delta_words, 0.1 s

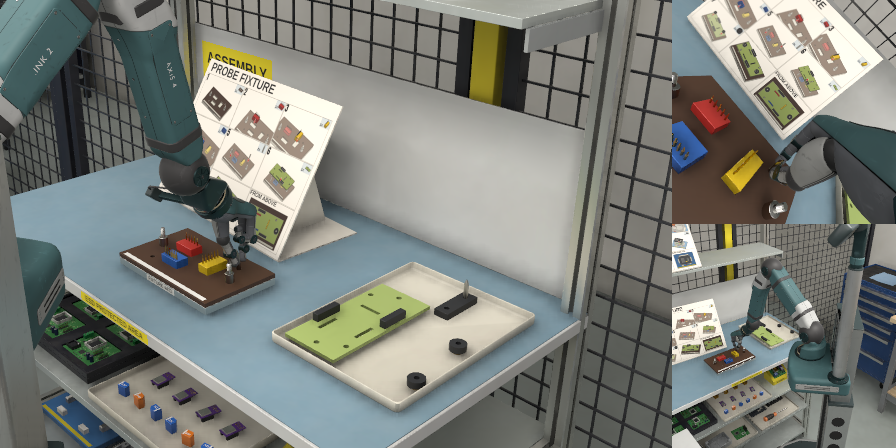R -158 708 1374, 4 100 4, 59 -6 81, 0, tips 15 38 124, 16 57 126, 7 45 62. Base. Camera 1608, 1 42 91, 100 -1 0

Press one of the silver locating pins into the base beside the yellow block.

R down 1 tipaway 0 open 3t500496499i500503499m500500500 B500500500
